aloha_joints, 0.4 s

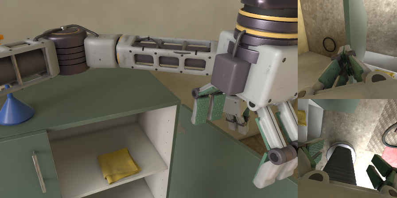R joints 115 19 -90 89 113 -98 72, 507 29 1100, 0 0 -100, 0 -100 0, 112. L joints 90 38 -88 76 74 -76 -28, 764 235 917, 37 3 -93, -86 -37 -35, 0. Torso joints 245. Camera 298 -136 1306, 37 78 -50, 91 -41 4
[1.572, 0.659, -1.532, 1.320, 1.297, -1.328, -0.494, 0.00, 2.003, 0.324, -1.567, 1.553, 1.977, -1.716, 1.259, 1.00, 0.245]

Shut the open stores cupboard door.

[1.546, 0.476, -1.502, 0.943, 1.335, -1.258, -0.738, 0.00, 2.003, 0.325, -1.566, 1.555, 1.978, -1.715, 1.261, 1.00, 0.245]
